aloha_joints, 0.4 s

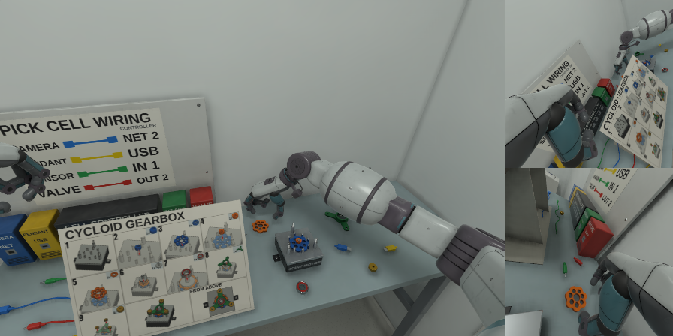R joints 45 52 -35 90 77 -61 -30, 704 -353 917, 0 0 -100, 69 73 0, 39, tips 22 17 145, 22 99 147, 9 54 93. L joints 109 63 -90 111 98 -59 -2, 643 217 1229, 0 0 -100, -65 76 0, 8, tips 24 -38 133, 26 -79 136, 9 -54 93. Torso joints 552. Base. Camera 130 -38 1551, 75 -35 -56, -42 -91 0
[1.905, 1.100, -1.569, 1.932, 1.702, -1.027, -0.032, 0.07, 0.024, -0.038, 0.133, 0.026, -0.079, 0.136, 0.009, -0.054, 0.093, 0.777, 0.910, -0.613, 1.563, 1.338, -1.071, -0.526, 0.33, 0.022, 0.017, 0.145, 0.022, 0.099, 0.147, 0.009, 0.054, 0.093, 0.552, 0.000, 0.000, 0.000]

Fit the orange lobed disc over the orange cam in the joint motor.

[1.905, 1.100, -1.569, 1.934, 1.702, -1.027, -0.030, 0.07, 0.024, -0.038, 0.133, 0.026, -0.078, 0.136, 0.009, -0.055, 0.092, 0.749, 0.879, -0.629, 1.548, 1.304, -1.029, -0.529, 0.33, 0.022, 0.017, 0.145, 0.022, 0.099, 0.147, 0.009, 0.054, 0.093, 0.552, 0.000, 0.000, 0.000]
